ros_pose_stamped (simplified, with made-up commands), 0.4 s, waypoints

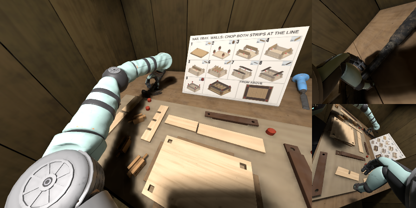R 385 -351 184, 0 0 -100, 46 89 0, 38, tips 13 14 105, 17 65 105, 3 65 105. L 623 508 17, 0 0 -100, 26 -97 0, 41, tips 13 -12 104, 18 -66 105, 3 -66 105. Base. Head 40 30. Camera 192 58 395, 52 56 -65, 62 -76 -16
right_pose: {position: {x: 0.3848, y: -0.3507, z: 0.1836}, orientation: {x: 0.238, y: 0.971, z: 0.000, w: 0.001}}
right_gripper: {position: 0.0382}
right_thumb: {thumb_x: 0.0129, thumb_y: 0.0138, thumb_z: 0.1047}
right_index: {index_x: 0.0174, index_y: 0.0645, index_z: 0.1051}
right_middle: {middle_x: 0.0029, middle_y: 0.0645, middle_z: 0.1053}
left_pose: {position: {x: 0.6225, y: 0.5083, z: 0.0174}, orientation: {x: 0.991, y: 0.132, z: -0.002, w: 0.002}}
left_gripper: {position: 0.0407}
left_thumb: {thumb_x: 0.0126, thumb_y: -0.0124, thumb_z: 0.1039}
left_index: {index_x: 0.0176, index_y: -0.0660, index_z: 0.1050}
left_middle: {middle_x: 0.0031, middle_y: -0.0655, middle_z: 0.1050}
base: {forward: 0.0000, left: 0.0000, turn_left: 0.000}
head: {pan: 0.700, tilt: 0.524}

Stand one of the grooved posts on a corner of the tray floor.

right_pose: {position: {x: 0.3847, y: -0.3509, z: 0.1837}, orientation: {x: 0.238, y: 0.971, z: 0.001, w: 0.001}}
right_thumb: {thumb_x: 0.0124, thumb_y: 0.0134, thumb_z: 0.1043}
right_index: {index_x: 0.0174, index_y: 0.0646, index_z: 0.1051}
right_middle: {middle_x: 0.0030, middle_y: 0.0640, middle_z: 0.1052}
left_pose: {position: {x: 0.6166, y: 0.5044, z: 0.0593}, orientation: {x: 0.995, y: 0.086, z: -0.021, w: 0.037}}
left_gripper: {position: 0.0408}
left_thumb: {thumb_x: 0.0125, thumb_y: -0.0123, thumb_z: 0.1038}
left_index: {index_x: 0.0176, index_y: -0.0655, index_z: 0.1047}
left_middle: {middle_x: 0.0032, middle_y: -0.0656, middle_z: 0.1050}
